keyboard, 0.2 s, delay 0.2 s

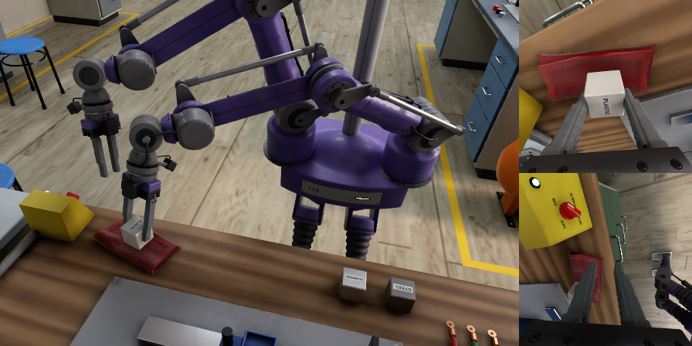R -361 615 774, 5 97 -25, 52 19 83, 26. L -269 678 628, -17 94 -30, 86 0 -51, 50. Camera 738, 2 62 78, 100 -3 0

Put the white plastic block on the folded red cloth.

L> d1 f3 x10
